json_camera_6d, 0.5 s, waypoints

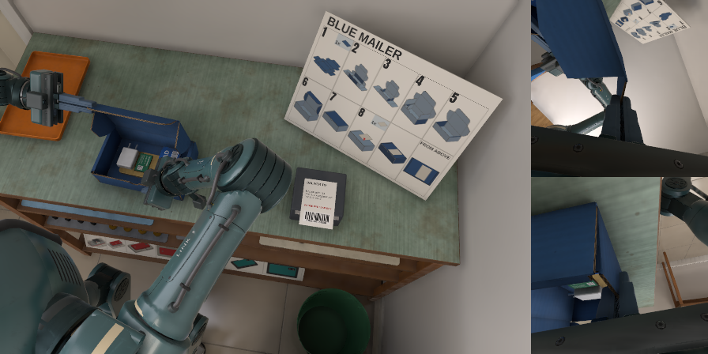R -283 28 1013, -59 14 79, -22 92 -33, 3. L -375 -150 896, 97 21 -8, 17 -92 -35, 2. Base. Camera 984, 1 -40 -92
{"right": {"position": [-0.283, 0.028, 1.013], "rotation": [0.773, 0.374, 0.512, -0.222, 0.916, -0.334], "gripper": 0.003}, "left": {"position": [-0.375, -0.150, 0.896], "rotation": [0.147, -0.323, 0.935, 0.168, -0.923, -0.345], "gripper": 0.002}, "base": [0.000, 0.000, 0.000]}

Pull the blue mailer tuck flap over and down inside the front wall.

{"right": {"position": [-0.283, 0.029, 1.015], "rotation": [0.775, 0.370, 0.512, -0.217, 0.917, -0.334], "gripper": 0.000}, "left": {"position": [-0.377, -0.138, 0.901], "rotation": [0.182, -0.563, 0.806, 0.114, -0.802, -0.587], "gripper": 0.000}, "base": [0.000, 0.000, 0.000]}
